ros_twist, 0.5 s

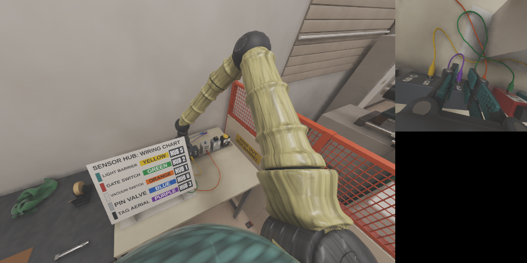R 675 -180 979, -18 13 -98, 4 99 13, 23. Base. Camera 128 -36 1676, 69 -32 -65, -42 -91 0

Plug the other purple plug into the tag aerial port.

twist: {linear: {x: 0.098, y: -0.126, z: 0.135}, angular: {x: -0.01, y: -0.07, z: -0.68}}
gripper: {position: 0.030}
cmd_vel: {linear: {x: 0.000, y: 0.000}, angular: {z: 0.000}}
